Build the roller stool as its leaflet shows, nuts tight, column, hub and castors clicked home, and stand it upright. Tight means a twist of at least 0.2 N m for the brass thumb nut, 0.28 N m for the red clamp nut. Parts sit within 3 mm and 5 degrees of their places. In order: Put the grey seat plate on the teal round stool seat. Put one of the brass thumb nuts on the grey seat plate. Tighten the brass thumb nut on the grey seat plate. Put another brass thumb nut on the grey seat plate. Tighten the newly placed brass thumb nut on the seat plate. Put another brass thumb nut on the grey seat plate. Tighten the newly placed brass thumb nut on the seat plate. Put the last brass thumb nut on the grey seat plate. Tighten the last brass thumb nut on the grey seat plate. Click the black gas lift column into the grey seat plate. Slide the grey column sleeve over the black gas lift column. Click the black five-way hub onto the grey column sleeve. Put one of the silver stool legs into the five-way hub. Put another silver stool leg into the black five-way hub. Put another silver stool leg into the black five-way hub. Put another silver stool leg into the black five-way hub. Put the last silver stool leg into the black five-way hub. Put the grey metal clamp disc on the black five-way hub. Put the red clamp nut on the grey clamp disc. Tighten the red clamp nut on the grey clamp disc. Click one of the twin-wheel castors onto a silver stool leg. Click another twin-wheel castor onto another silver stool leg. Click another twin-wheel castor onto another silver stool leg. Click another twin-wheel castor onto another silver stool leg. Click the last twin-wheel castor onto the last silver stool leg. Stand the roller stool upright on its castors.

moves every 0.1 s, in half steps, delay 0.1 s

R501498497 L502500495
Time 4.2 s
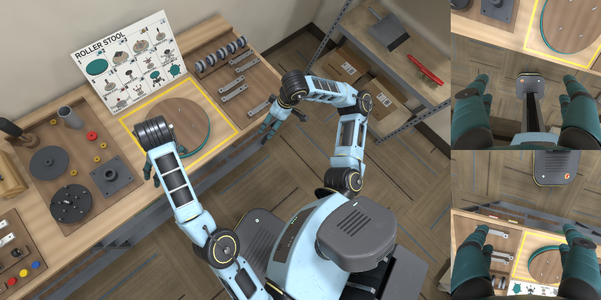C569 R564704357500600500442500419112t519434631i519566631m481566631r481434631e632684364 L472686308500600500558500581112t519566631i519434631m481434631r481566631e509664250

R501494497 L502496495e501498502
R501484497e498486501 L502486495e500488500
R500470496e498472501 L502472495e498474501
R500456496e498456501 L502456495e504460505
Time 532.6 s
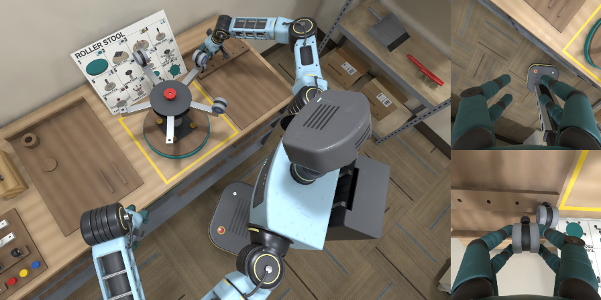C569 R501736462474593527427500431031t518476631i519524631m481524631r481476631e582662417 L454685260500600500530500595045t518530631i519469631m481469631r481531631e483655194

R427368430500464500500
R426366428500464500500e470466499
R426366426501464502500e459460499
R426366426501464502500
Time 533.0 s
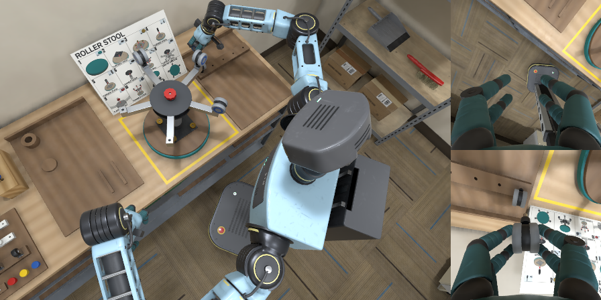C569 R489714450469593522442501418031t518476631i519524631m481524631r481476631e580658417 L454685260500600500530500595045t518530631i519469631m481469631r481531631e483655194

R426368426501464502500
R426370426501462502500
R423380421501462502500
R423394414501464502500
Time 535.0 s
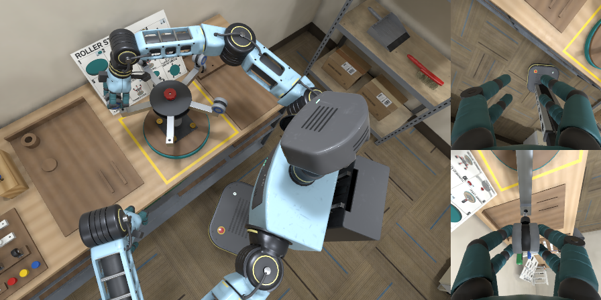C569 R427684360461591486535501406031t518476631i519524631m481524631r481476631e522644386 L454685259500600500530500595045t518530631i519469631m481469631r481531631e483655193

hold
R503500501
hold
hold
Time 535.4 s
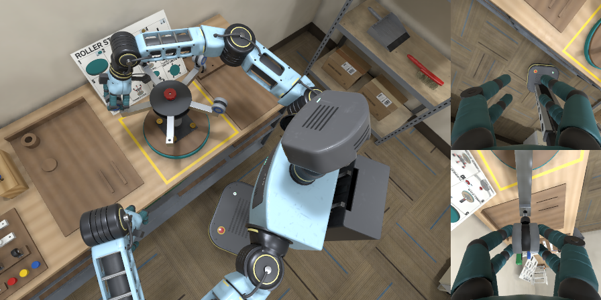C569 R426685360461591486535501406031t518476631i519524631m481524631r481476631e522645386 L454685260500600500530500595045t518530631i519469631m481469631r481531631e483655193

hold
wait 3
R505498502
R508498503
hold
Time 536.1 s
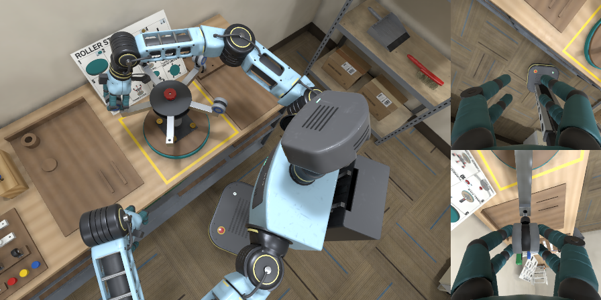C569 R426685360461591486535501406031t518476631i519524631m481524631r481476631e522645386 L454685260500600500530500595045t518530631i519469631m481469631r481531631e483655193

hold
hold
hold
R503500501
R503502501
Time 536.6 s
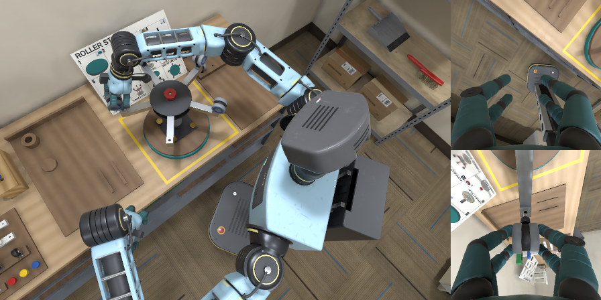C569 R427685361461591486535501406031t518476631i519524631m481524631r481476631e523645386 L454685260500600500530500595045t518530631i519469631m481469631r481531631e483655193

R503504501498498501500
R503508501
R504510500499498503500
R504512500
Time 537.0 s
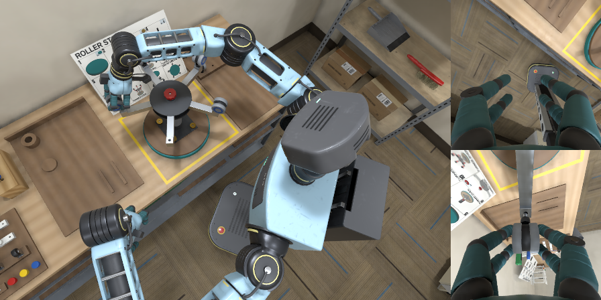C569 R427686361461591485536500407031t518476631i519524631m481524631r481476631e523645387 L454685260500600500530500595045t518530631i519469631m481469631r481531631e483655193

R504512500
R503514501
R503516503
R503514503
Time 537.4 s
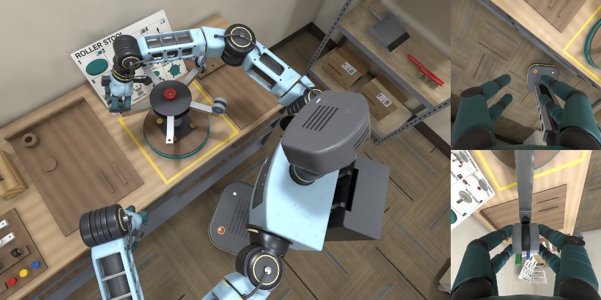C569 R427689361460590485536500407031t518476630i519524631m481524631r481476631e523647388 L454685260500600500530500595045t518530631i519469631m481469631r481531631e483655193

R505514502
R504514500
R504514500
R503514503
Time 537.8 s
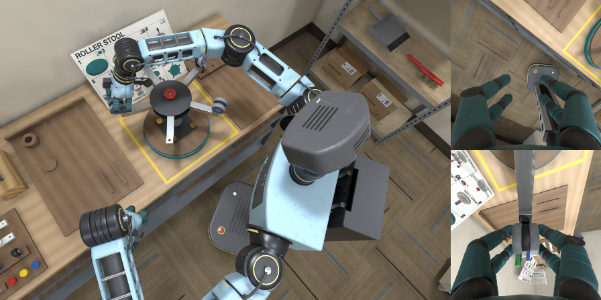C569 R427691361460590485536500407031t518476630i519523631m481523631r481476631e523647388 L454685260500600500530500595045t518530631i519469631m481469631r481531631e483655193

R503518503
R503522503
R503526503
R503530503
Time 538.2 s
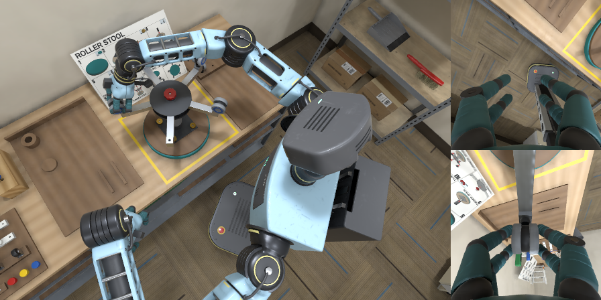C569 R427691361459590485536500407031t518475630i519523631m481523631r481475631e523648388 L454685259500600500530500595045t518530631i519469631m481469631r481531631e483655194

R501500504
hold
hold
R503502503500500500500
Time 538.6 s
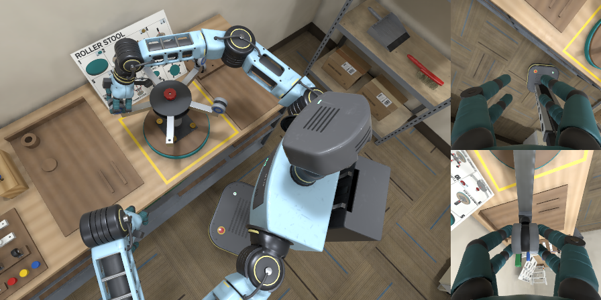C569 R427691361460590484536500407031t518476630i519523631m481523631r481475631e523648388 L454685260500600500530500595045t518530631i519469631m481469631r481531631e482655194

hold
hold
R505498502
R505494502
hold
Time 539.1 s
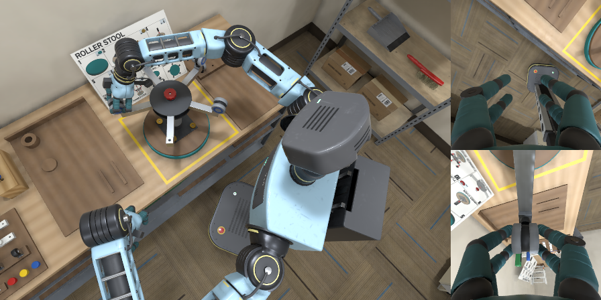C569 R427691361460590484536500407031t518475630i519523631m481523631r481475631e523648388 L454685260500600500530500595045t518530631i519469631m481469631r481531631e483655194

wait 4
Rt500511497i500483494m500483494r500517494
Rt499500500i500499500m500499500r500499500
Rt500498500i500502500m500502500r500498500
Rt500496500i500504500m500504500r500496500
Rt500495500i500506500m500506500r500495500
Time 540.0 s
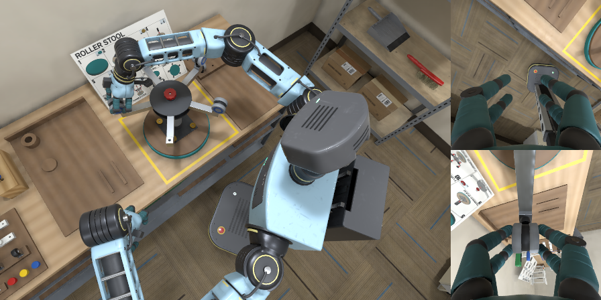C569 R427691361460590484536500407035t518474631i519525631m481525631r481473631e523647388 L454685260500600500530500595045t518530631i519469631m481469631r481531631e483655193

Rt500495500i500506500m500506500
Rt500498500i500504500m500504500
hold
hold
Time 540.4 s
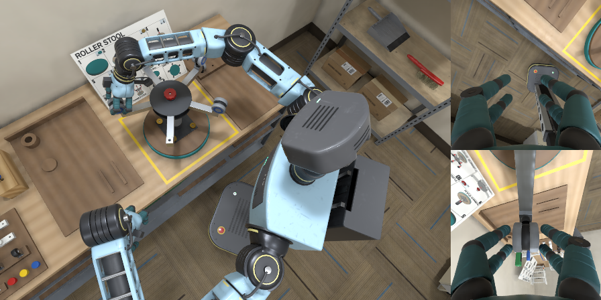C569 R427690361460590485536500407046t518469631i519531631m481531631r481469631e523647388 L454685260500600500530500595045t518530631i519469631m481469631r481531631e483655194

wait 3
R503488501
R503472501
R502442499500502500500
R504414500502506499500
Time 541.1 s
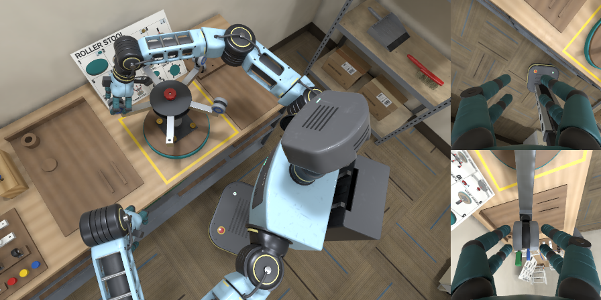C569 R427688361460590485536500407046t518469631i519531631m481531631r481469631e523646387 L454685260500600500530500595045t518530631i519469631m481469631r481531631e483655193

R509392507502512499500
R521388520501520497500
R542410552499526498500
R564440586499530498500
